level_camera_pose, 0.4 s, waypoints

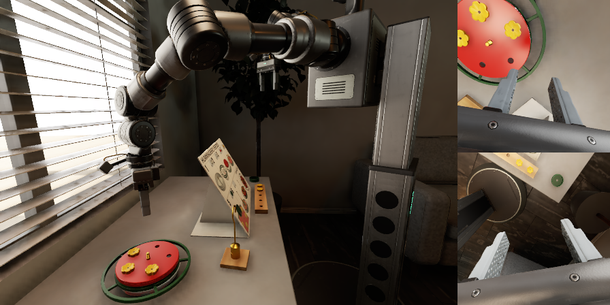R 193 -86 1058, 0 100 0, -61 0 79, 70. L -243 264 555, -1 100 0, -44 0 90, 42. Base. Camera 410, -1 20 98, 100 3 0
R548479515500600500439500579070 L439566389499600500456500590042 B500500500

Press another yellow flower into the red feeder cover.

L448541417500600500456500590042
